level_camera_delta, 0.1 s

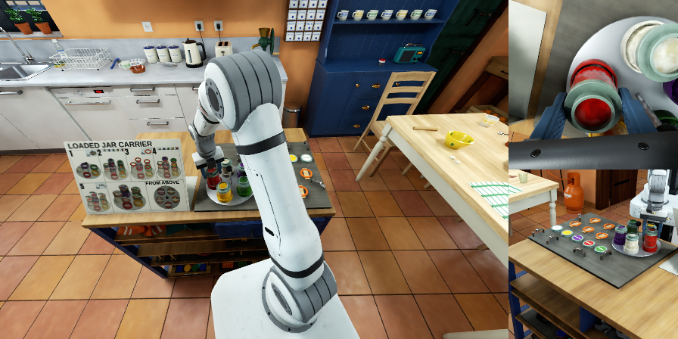R -179 586 522, -2 100 4, 90 0 44, 55. Camera 686, 0 73 68, 100 0 0

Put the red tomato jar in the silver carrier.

R501511500500500500491
